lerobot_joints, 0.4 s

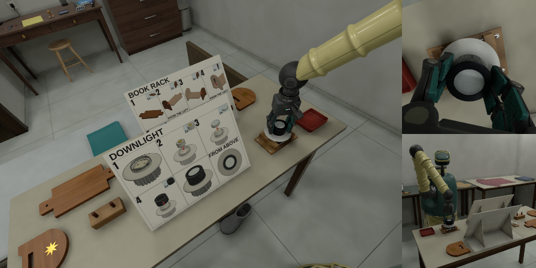R joints 156 15 9 117 -27 -43 62, 647 -238 78, 1 -1 -100, 63 77 0, 57. Torso joints 404. Camera 385 288 680, 56 -35 -75, -62 -78 -11
{"j1.pos": 155.5, "j2.pos": 15.5, "j3.pos": 9.3, "j4.pos": 116.7, "j5.pos": -27.0, "j6.pos": -43.4, "j7.pos": 61.9, "grip.pos": 51, "t1.pos": 404.5}

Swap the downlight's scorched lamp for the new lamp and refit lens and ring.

{"j1.pos": 153.5, "j2.pos": 24.0, "j3.pos": 16.0, "j4.pos": 116.9, "j5.pos": -39.5, "j6.pos": -48.2, "j7.pos": 36.1, "grip.pos": 43, "t1.pos": 405.6}
